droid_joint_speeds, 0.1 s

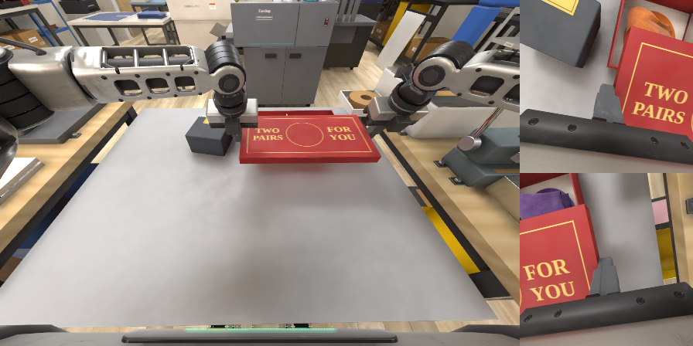R joints 98 61 -100 99 81 -71 39, 519 -312 107, 33 0 -94, 2 -100 0, 0. L joints 95 24 -95 96 75 -81 75, 509 62 107, 34 1 -94, 2 -100 -1, 0. Torso joints 366. Base. Head 0 50. Camera 117 0 415, 64 0 -77, 0 -100 0

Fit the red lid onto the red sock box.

[-0.14, -0.69, 0.03, -1.05, 0.15, 0.13, -0.37, 1.00, -0.06, -0.26, -0.07, -1.00, 0.12, 0.28, -0.71, 1.00, 0.005, 0.000, 0.000, 0.00, 0.00, 0.00]
